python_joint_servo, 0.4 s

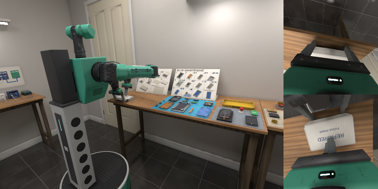R joints 83 16 -96 92 -78 87 -104, 493 15 47, -33 0 -94, 1 100 0, 0. L joints 81 19 -104 127 59 -87 113, 398 14 20, 26 0 -97, -2 100 0, 100. Torso joints 587. Base. Camera -536 -947 449, 77 57 -28, 57 -82 -7
right.servo_j([1.455, 0.271, -1.684, 1.602, -1.359, 1.511, -1.823])
right.gripper.move(0.000)
left.servo_j([1.420, 0.334, -1.824, 2.215, 1.026, -1.515, 1.969])
left.gripper.move(0.100)
torso.move(0.587)
base.move(0.000, 0.000, 0.000)

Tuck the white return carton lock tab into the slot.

right.servo_j([1.446, 0.269, -1.690, 1.600, -1.360, 1.508, -1.826])
right.gripper.move(0.001)
left.servo_j([1.423, 0.346, -1.821, 2.202, 1.027, -1.505, 1.947])
